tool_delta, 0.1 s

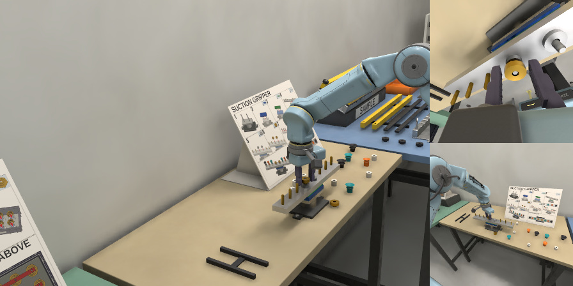R 216 609 1332, 0 100 0, 86 0 52, 36. Base. Camera 715, -2 34 94, 100 5 0

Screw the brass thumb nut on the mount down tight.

R491502500500500442500 B500500500
